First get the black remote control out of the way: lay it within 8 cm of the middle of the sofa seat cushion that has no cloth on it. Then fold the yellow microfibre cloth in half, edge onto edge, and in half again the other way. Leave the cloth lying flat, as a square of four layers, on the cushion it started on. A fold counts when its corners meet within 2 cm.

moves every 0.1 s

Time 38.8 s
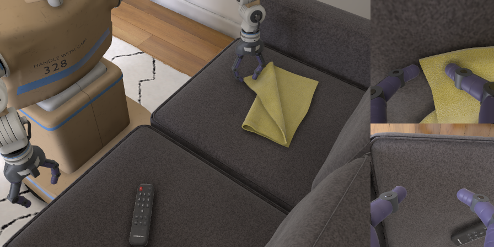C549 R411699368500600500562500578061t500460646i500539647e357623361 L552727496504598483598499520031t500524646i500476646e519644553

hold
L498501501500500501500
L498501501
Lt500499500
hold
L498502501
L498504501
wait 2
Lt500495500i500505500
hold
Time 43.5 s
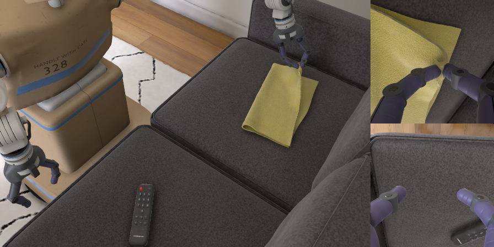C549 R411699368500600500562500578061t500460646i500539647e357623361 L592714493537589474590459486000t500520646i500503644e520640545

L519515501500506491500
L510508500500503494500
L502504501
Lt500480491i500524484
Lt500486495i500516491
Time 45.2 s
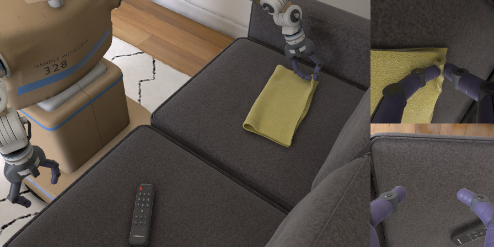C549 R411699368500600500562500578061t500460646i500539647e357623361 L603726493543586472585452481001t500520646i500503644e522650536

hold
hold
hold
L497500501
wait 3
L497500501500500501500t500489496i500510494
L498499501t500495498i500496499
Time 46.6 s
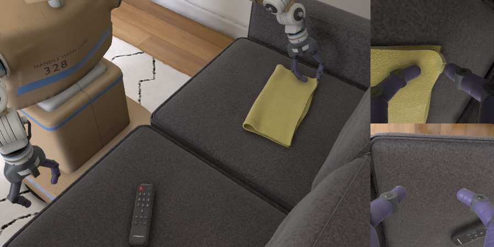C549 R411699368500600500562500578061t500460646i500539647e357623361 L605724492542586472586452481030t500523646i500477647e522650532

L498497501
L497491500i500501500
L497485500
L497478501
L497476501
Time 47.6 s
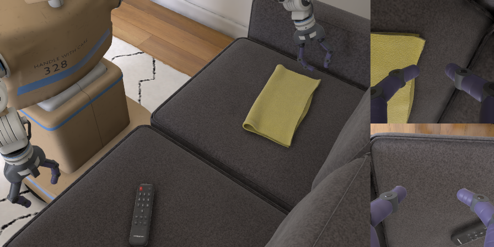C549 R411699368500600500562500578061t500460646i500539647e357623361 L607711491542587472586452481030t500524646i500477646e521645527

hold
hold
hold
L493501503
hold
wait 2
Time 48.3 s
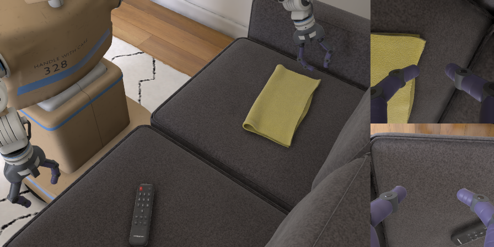C549 R411699368500600500562500578061t500460646i500539647e357623361 L607711491542587472586452481030t500524646i500477646e521645527

L489502505495489505500
L485502508490478510500
L483503510488473512500
L482504510488473512500
L481505510489473512500
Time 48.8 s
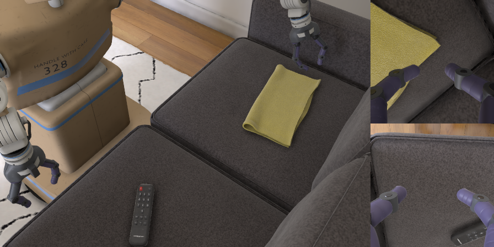C549 R411699368500600500562500578061t500460646i500539647e357623361 L603711494538588473592468523030t500524646i500477646e521645530

L482504510489472512500
L482505509490473512500
L482506510490473512500
L482507509490473512500
L483507510491472512500
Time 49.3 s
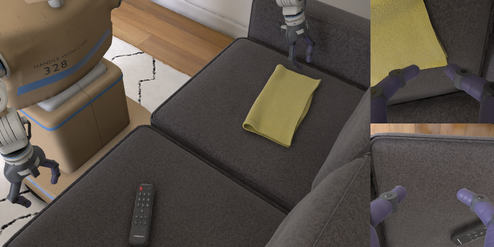C549 R411699368500600500562500578061t500460646i500539647e357623361 L597713498532591474573494569030t500524646i500477646e522646537

L483507509491472512500
L484507508492474511500
L487505506495484507500
L491502502498494503500
hold
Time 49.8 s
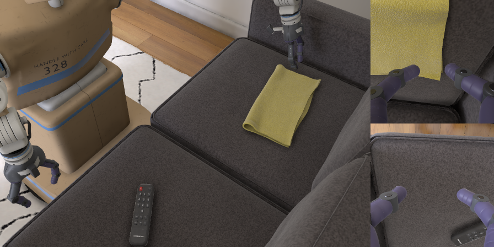C549 R411699368500600500562500578061t500460646i500539647e357623361 L593715501529592474549509587030t500524646i500477646e522648540

hold
L495512502500500500500
L495522503
L495526504
L496523504500499499500
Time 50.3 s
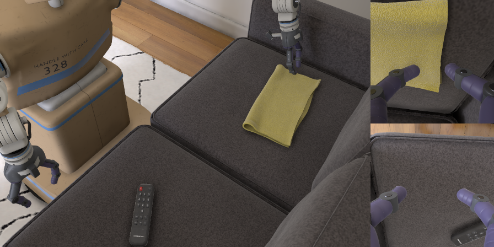C549 R411699368500600500562500578061t500460646i500539647e357623361 L593722501528592475549509587030t500524646i500477646e522652541

L496519503
L495514501
L495508501
hold
hold
hold
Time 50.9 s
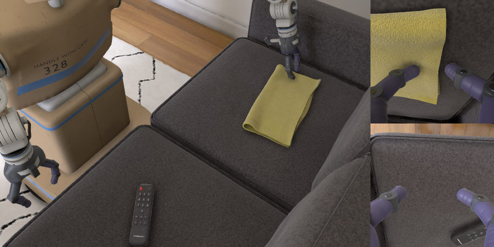C549 R411699368500600500562500578061t500460646i500539647e357623361 L593728502529592475548508587030t500524646i500477646e522655542

L496503501
hold
L495503501
hold
hold
Lt500495500i500504501
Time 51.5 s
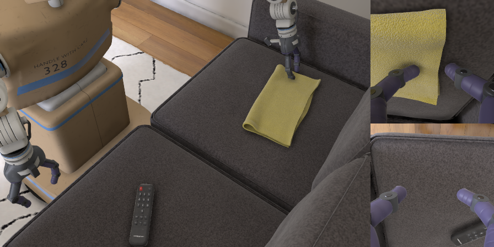C549 R411699368500600500562500578061t500460646i500539647e357623361 L593728502529592474548509587030t500524646i500477646e522655542

hold
L495503500t500495500i500504500
Lt500495500i500506500
Lt500495500
Lt500495500i500501500
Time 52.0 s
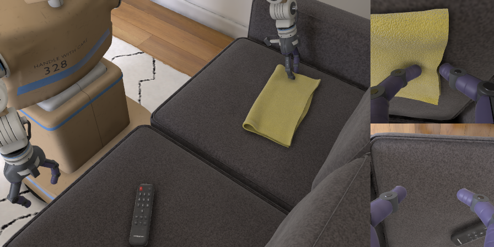C549 R411699368500600500562500578061t500460646i500539647e357623361 L593728501529592474548509587020t500516646i500479647e522655542

L496503502t500495500
Lt500495500
Lt500495500
Lt500495500i500500501
Lt500495500
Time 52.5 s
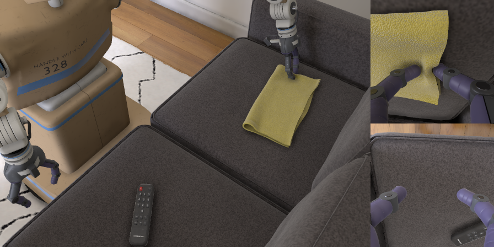C549 R411699368500600500562500578061t500460646i500539647e357623361 L593728502529592474548509587014t500509646i500478646e522655542

Lt500495500
Lt500495500
Lt500495500
Lt500491495i500515495
Lt500483489i500530487
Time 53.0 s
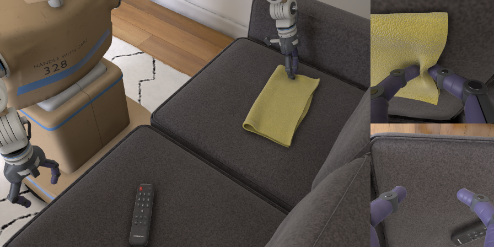C549 R411699368500600500562500578061t500460646i500539647e357623361 L593728502529592474548509587006t500502646i500478647e522655542

Lt500477483i500540478
Lt500479485i500537480
L495502501t500479486i500536481
hold
L495502501
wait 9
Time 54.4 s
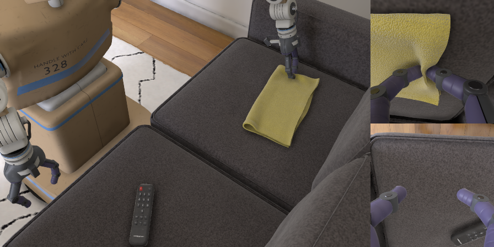C549 R411699368500600500562500578061t500460646i500539647e357623361 L593728501530592475548509587001t500500644i500483645e522655542

L493492496
L491481492
L489469486
L487465483501500500500
L483464477
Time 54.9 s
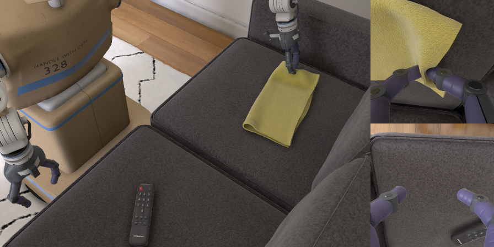C549 R411699368500600500562500578061t500460646i500539647e357623361 L591717496530592475548508587000t500500644i500483645e522650542

L481468473502500499500
L478471467e499482472
L477476462502500500500e497479467
Re508501499 L475482459502500500500e495479462
L475491459502499499500e494485461
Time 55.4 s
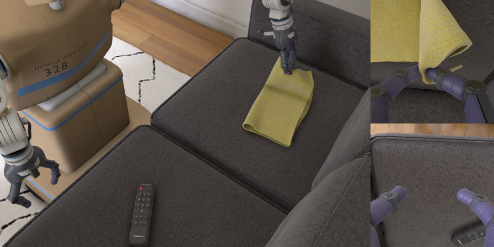C549 R411700368500600500562500578061t500460646i500539647e357624361 L581704479531593478548504588000t500500644i500483645e520640533

L475496457501499499500e493486459
L476511461502500500500
L478514463
L478520465501500500500
L478522467501500499500
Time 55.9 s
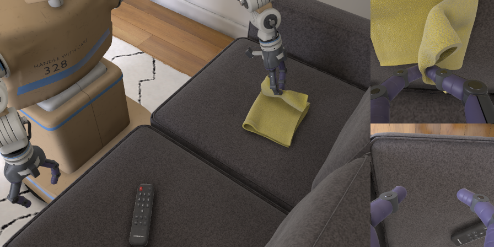C549 R411699368500600500562500578061t500460646i500539647e357623361 L571705460533593481547502588000t500500644i500483645e518637518

L479522468501500499500
L483519475
L487514483
L492508492500500500500
hold
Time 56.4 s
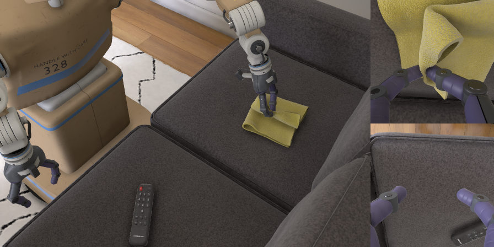C549 R411699368500600500562500578061t500460646i500539647e357623361 L564714446533592482547500588000t500500644i500483645e515641508

hold
hold
hold
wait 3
L495509498501499500500
L493517493
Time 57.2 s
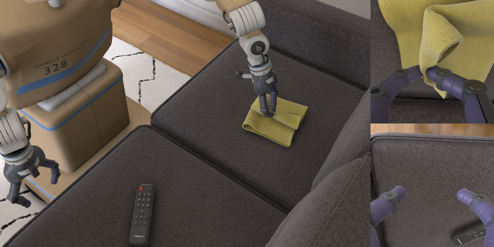C549 R411699368500600500562500578061t500460646i500539647e357623361 L563715445534593482547500588000t500500644i500483645e515642506

L491521491
L492519493
L494513497
hold
hold
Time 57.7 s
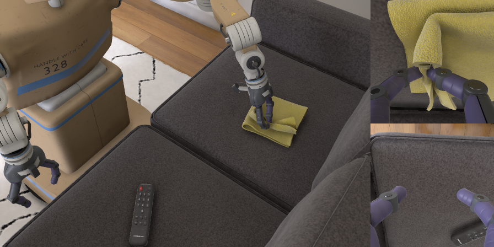C549 R411699368500600500562500578061t500460646i500539647e357623361 L561723442534593483547499589000t500500644i500483645e514646502

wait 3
L497500502
L496500501t500486490i500529486
L496500500t500504498i500513496
L495500500t500520502i500497501
L495500500t500522502i500492502
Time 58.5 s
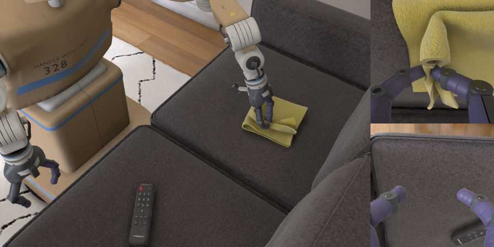C549 R411699368500600500562500578061t500460646i500539647e357623361 L561722441534593483547499588003t500505644i500485645e513646501

L495500500t500521502i500489502
L496500500t500509500i500493501
L496498500t500501500i500498500
L496490500
L495480499t500496499i500507498
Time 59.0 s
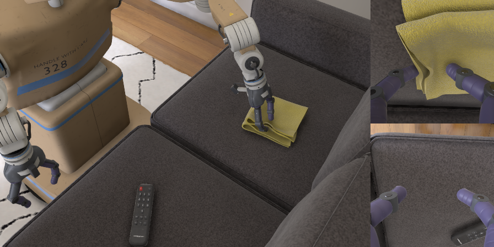C549 R411699368500600500562500578061t500460646i500539647e357623361 L560720439534593483547499588031t500524646i500477647e512645500

L495476500t500491497i500516495
L495478500t500500501i500499500
L496487502t500502501
Li500491503
Lt500502500
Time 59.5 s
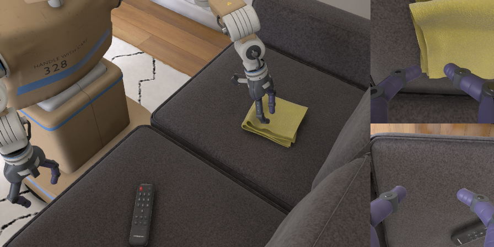C549 R411699368500600500562500578061t500460646i500539647e357623361 L559711438534593483547499588028t500523646i500478646e510640499

hold
L498502503t500501500i500498500
L503502499499500498500t500501500i500499500
L510502495497500495500
L517504491496500492500
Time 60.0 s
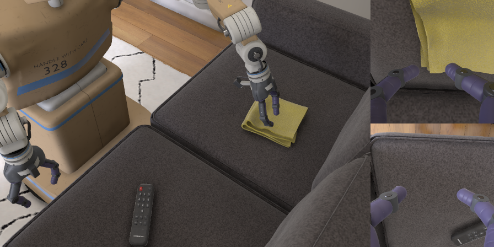C549 R411699368500600500562500578061t500460646i500539647e357623361 L563711435538591481547500588031t500524646i500476647e510641497

L520506490495500491500
L517507491496500492500
L512506495497500494500
L505504498
hold
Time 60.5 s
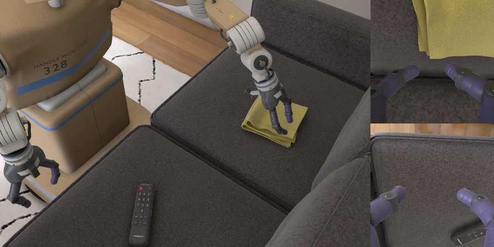C549 R411699368500600500562500578061t500460646i500539647e357623361 L572713430546586476547499588031t500524646i500476647e508646493

L496501504499500499500
hold
hold
L496508505
L496513505
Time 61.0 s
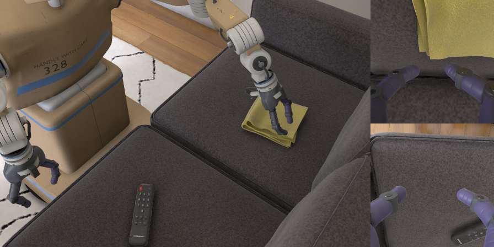C549 R411699368500600500562500578061t500460646i500539647e357623361 L572715430547585476547499588031t500524646i500476647e509646494

L496517505
L496516505499500500500
L497516505
L497515505
L496515504
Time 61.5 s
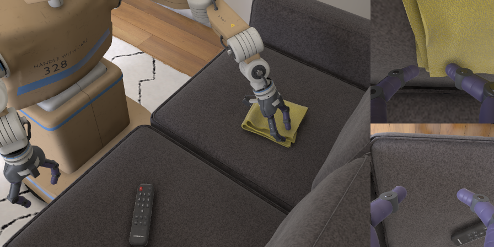C549 R411699368500600500562500578061t500460646i500539647e357623361 L572723430547585475547500588031t500524646i500476647e510651495

L496514505
L496509505
L496505505
hold
Lt500501501
Lt500497501i500505500
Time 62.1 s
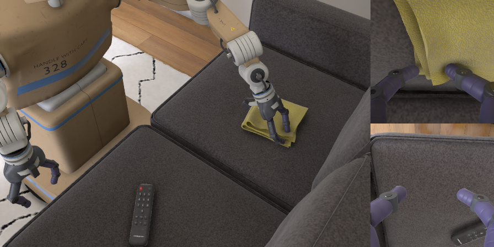C549 R411699368500600500562500578061t500460646i500539647e357623361 L572725431547585475547500588031t500524645i500476647e510652495

Lt500496501
Lt500496500i500505500
Lt500495500i500505500
Lt500499500i500505500
Li500505500
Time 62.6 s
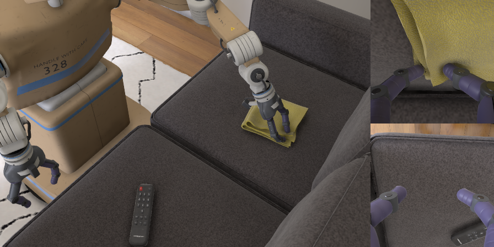C549 R411699368500600500562500578061t500460646i500539647e357623361 L572725431547585476547499588022t500521646i500483647e510652495

Li500505500
Li500505500
Li500505500
Li500506500
Li500506500
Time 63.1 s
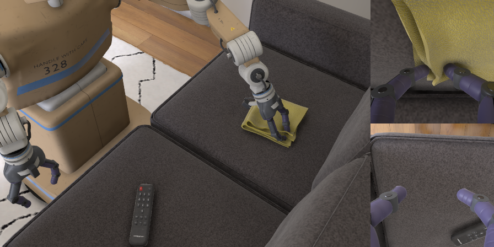C549 R411699368500600500562500578061t500460646i500539647e357623361 L572725431547585476547499588016t500522646i500490647e510652495

Li500506500
Lt500499500i500506500
Li500506500
Lt500494498i500508496
Lt500483494i500521487
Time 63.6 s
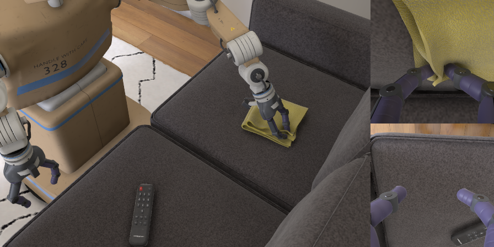C549 R411699368500600500562500578061t500460646i500539647e357623361 L572725431547585476547499588008t500522646i500497647e510652495

Lt500474489i500532477
Lt500472487i500533475
Li500532476
hold
hold
hold
Lt500474488
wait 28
L494498502
L493493501
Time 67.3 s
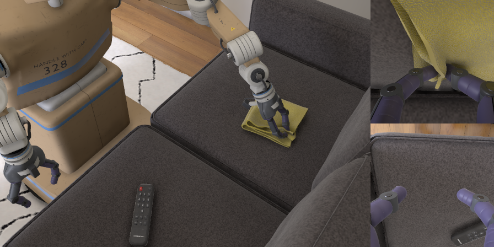C549 R411699368500600500562500578061t500460646i500539647e357623361 L572725431547585475547500588002t500519645i500500645e510652495

L491494498
L490497497
L492500499
L494501502
hold
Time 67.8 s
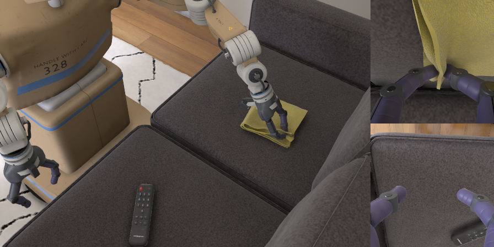C549 R411699368500600500562500578061t500460646i500539647e357623361 L570723428547585475547500588002t500518645i500500645e509651493

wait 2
Lt500475488
Lt500481492i500520485
L496500504t500494498i500497497
Lt500504501i500479502
Lt500507502i500478502
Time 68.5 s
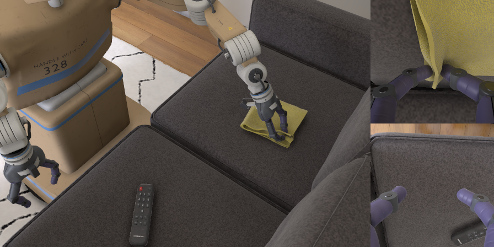C549 R411699368500600500562500578061t500460646i500539647e357623361 L570722428547585475547500588012t500518645i500489645e508651493

Lt500509502i500478502
Lt500504501i500490501
Lt500501500i500498500
Lt500499500
hold
L496500504
L495499504i500501500
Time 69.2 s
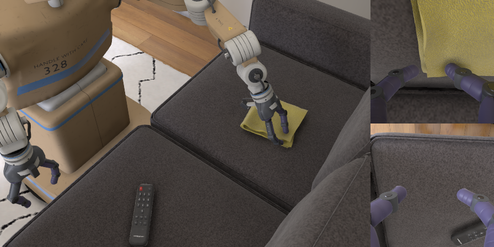C549 R411699368500600500562500578061t500460646i500539647e357623361 L570722428547585475547500588031t500524646i500476647e508651492

L495499503
L495499504
L495498504
L494489505e494495494
L493481506e495490497
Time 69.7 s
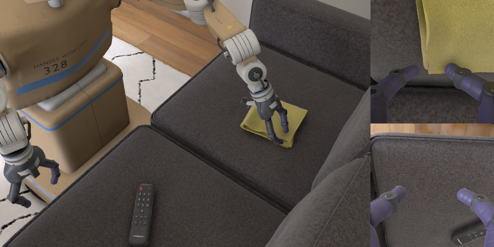C549 R411699368500600500562500578061t500460646i500539647e357623361 L569721427547585475547500588030t500523646i500477647e508649492

L493477508e497492497
L493480508e497497496
L494489506e495500493
hold
L497501504
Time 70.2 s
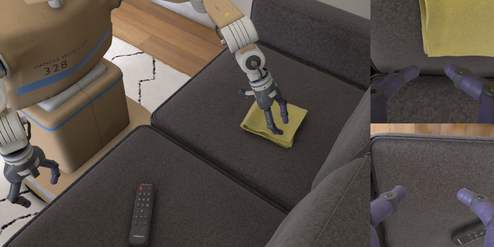C549 R411699368500600500562500578061t500460646i500539647e357623361 L568712429547585475547500588030t500523646i500477647e509643495

hold
L498502504
L505509506
L512515508
L515519509501499501500
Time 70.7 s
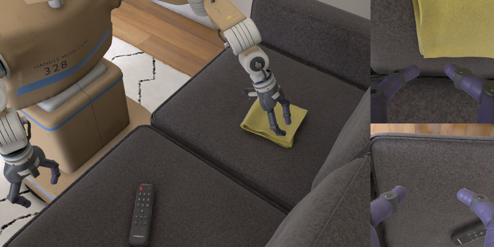C549 R411699368500600500562500578061t500460646i500539647e357623361 L571714429546585475547500588030t500523646i500477647e508645494

L513519509e480532470
L507515506e482529476
L500513506e490522488
L496514506e497516496
L494515507e500513501
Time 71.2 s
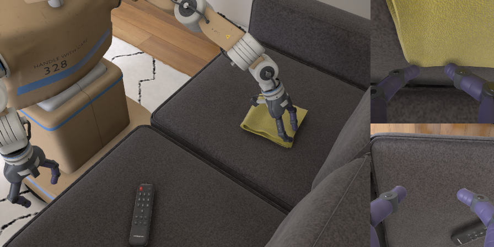C549 R411699368500600500562500578061t500460646i500539647e357623361 L577722429546586476546500589030t500523646i500477647e503654486

L494510507e499512500
Le497511497
hold
hold
L492492509t500500499e500502501
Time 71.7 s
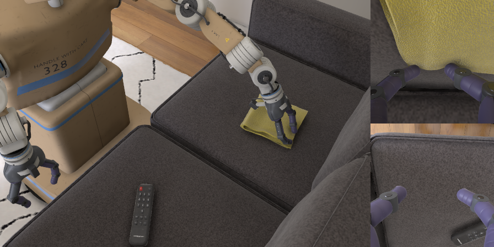C549 R411699368500600500562500578061t500460646i500539647e357623361 L577724429546586476546499589029t500523646i500477647e504654487

L489482510e504493506
L482479514501500503500e506488510
L474484519503501507500e506489510
L464490525506501512500t500500501e504490508
L455494530508500515500e502491507
